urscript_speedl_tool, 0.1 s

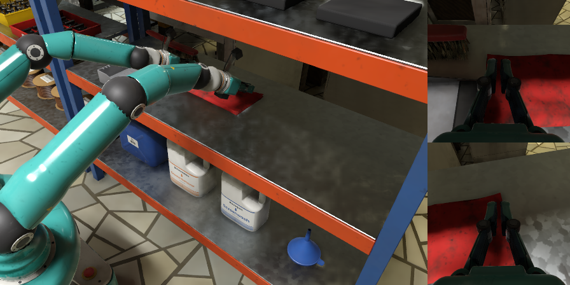R 109 593 1001, 67 49 56, 64 0 -77, 5. L -87 593 1172, 64 41 65, 71 0 -70, 5. Camera 1278, 0 63 77, 100 0 0

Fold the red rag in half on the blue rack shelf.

speedl(in_tool([-0.017, 0.030, -0.158, 0.03, 0.21, -0.03]), a=5) # right
rq_move(135) # right
speedl(in_tool([-0.005, 0.009, -0.161, 0.08, 0.06, -0.04]), a=5) # left
rq_move(135) # left
